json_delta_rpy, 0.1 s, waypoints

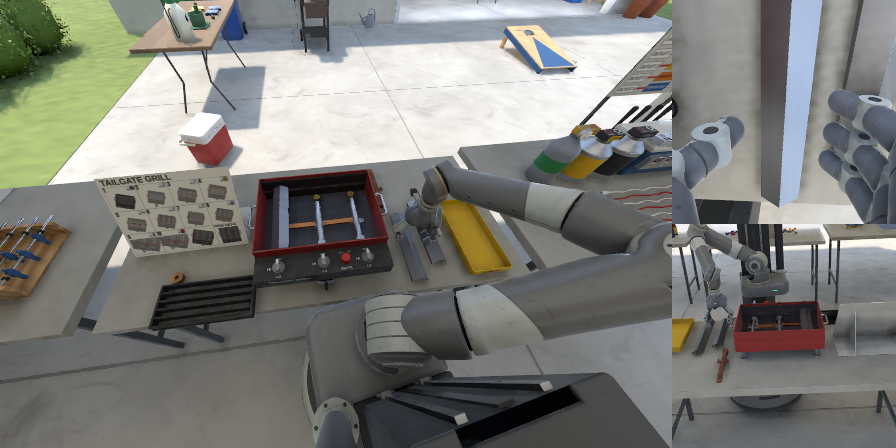R 360 -245 76, 0 1 -100, -13 -99 -1, 69, tips 0 -47 176, 30 45 178, 0 45 178, -30 45 178. Base. Head -15 55. Camera 9 138 773, 55 -15 -82, -26 -97 0

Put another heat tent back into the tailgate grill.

{"arm": {"position": {"x": 0.0, "y": 0.0, "z": -10.0}, "rotation": {"roll": -0.1, "pitch": -0.1, "yaw": 0.1}, "grip": 0.45, "thumb": {"thumb_x": 0.0, "thumb_y": 0.5, "thumb_z": 0.1}, "index": {"index_x": 0.0, "index_y": -0.3, "index_z": 0.1}, "middle": {"middle_x": 0.0, "middle_y": 0.3, "middle_z": 0.0}, "ring": {"ring_x": 0.0, "ring_y": 0.3, "ring_z": 0.0}}, "head": {"pan": -0.2, "tilt": 0.0}}
